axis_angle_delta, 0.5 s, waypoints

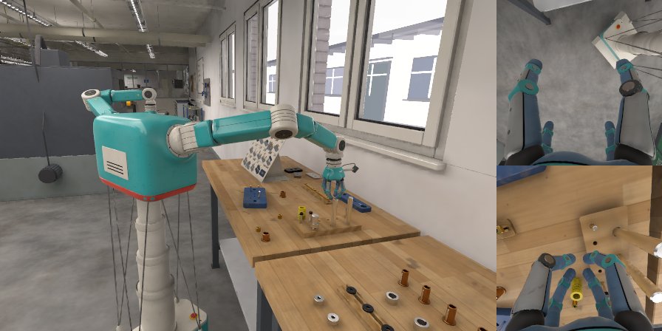R 459 -632 109, 6 -5 -100, -100 5 -6, 20, tips 0 -17 123, 17 0 123, 0 17 123, -17 0 123. L 290 400 278, 0 0 -100, 0 -100 0, 126, tips 0 73 123, 73 0 123, 0 -73 123, -73 0 123. Base. Camera -614 -1068 529, 74 62 -26, 64 -77 1

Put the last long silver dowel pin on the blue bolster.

right position: 0.7 -4.6 0.3; rotation: -0.41 -0.46 -0.79 1.6; gripper: 2.0; thumb: 0.0 0.0 0.0; index: 0.0 0.0 0.0; middle: 0.0 0.0 -0.1; ring: 0.0 0.0 0.0
left position: 0.0 0.0 0.0
